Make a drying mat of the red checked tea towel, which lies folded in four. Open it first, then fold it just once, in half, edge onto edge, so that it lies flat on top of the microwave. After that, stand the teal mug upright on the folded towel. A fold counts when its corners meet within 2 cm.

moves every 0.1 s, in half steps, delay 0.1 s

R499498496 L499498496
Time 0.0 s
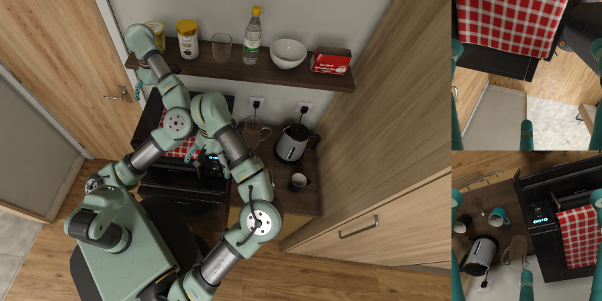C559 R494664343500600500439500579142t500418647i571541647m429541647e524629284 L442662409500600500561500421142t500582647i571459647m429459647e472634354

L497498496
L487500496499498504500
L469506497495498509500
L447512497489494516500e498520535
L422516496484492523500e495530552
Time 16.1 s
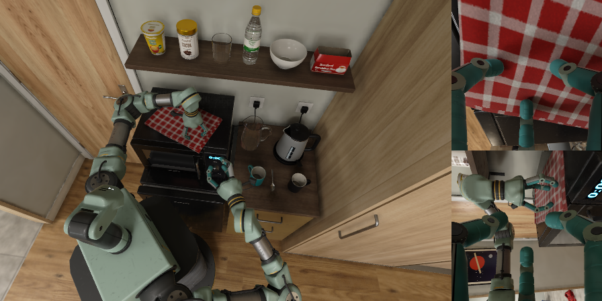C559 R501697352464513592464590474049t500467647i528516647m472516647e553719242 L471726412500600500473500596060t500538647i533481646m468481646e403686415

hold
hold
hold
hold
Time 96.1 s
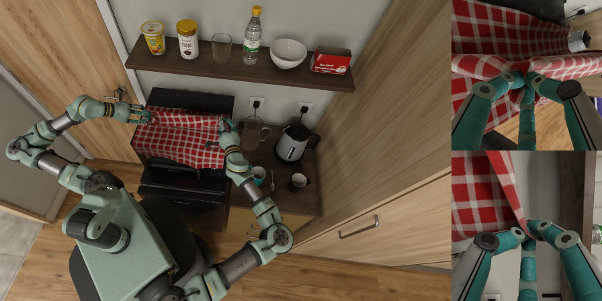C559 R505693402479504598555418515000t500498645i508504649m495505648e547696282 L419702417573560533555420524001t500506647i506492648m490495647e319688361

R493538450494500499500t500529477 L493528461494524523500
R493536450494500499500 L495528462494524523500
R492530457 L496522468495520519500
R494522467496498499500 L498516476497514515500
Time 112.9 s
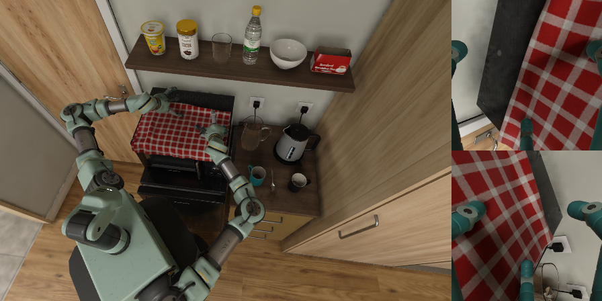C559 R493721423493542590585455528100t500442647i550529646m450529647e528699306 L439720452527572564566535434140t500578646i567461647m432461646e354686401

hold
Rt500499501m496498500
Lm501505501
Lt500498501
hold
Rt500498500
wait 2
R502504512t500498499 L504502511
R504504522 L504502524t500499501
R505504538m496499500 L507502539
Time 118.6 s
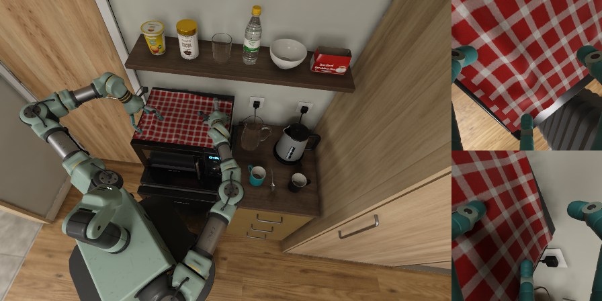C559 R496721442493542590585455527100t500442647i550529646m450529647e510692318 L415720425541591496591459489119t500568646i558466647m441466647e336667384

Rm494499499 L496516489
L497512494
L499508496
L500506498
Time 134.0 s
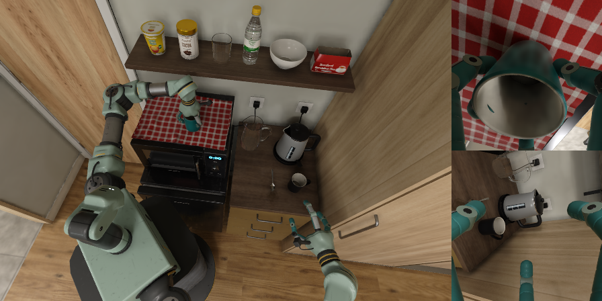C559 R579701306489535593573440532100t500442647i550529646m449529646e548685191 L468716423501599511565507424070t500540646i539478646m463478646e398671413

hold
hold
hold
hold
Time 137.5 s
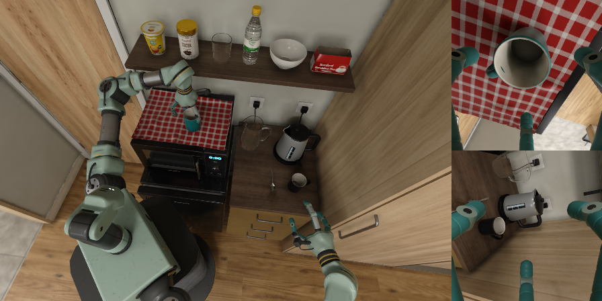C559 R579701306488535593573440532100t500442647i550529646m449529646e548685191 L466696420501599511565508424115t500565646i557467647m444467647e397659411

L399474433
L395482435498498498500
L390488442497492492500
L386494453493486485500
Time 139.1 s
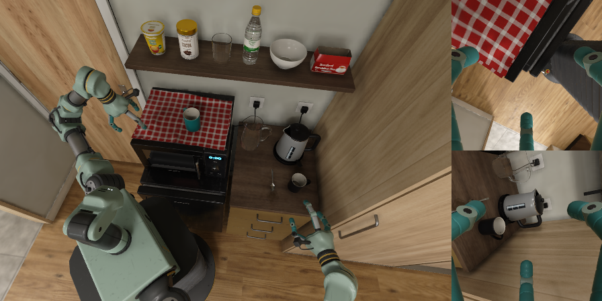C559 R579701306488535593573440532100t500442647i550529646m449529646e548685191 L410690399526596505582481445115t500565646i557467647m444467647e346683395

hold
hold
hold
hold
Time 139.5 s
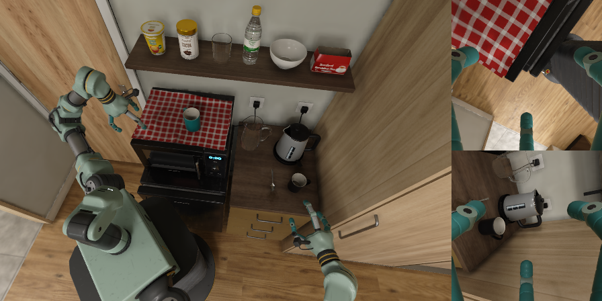C559 R579701306488535593573439532100t500442647i550529646m449529646e548685191 L410690399526597506582481446115t500565646i557467647m444467647e346683395

hold
hold
hold
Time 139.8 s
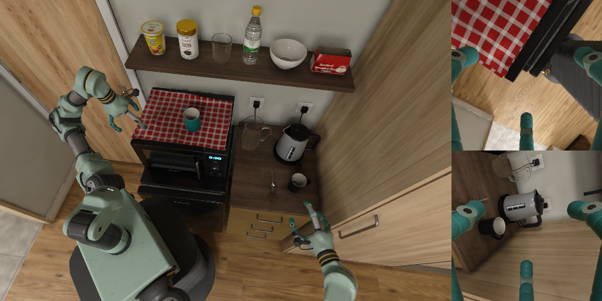C559 R579701306488535593573439532100t500442647i550529646m449529646e548685191 L410690399526597505582481446115t500565646i557467647m444467647e346683395

L498496498
done
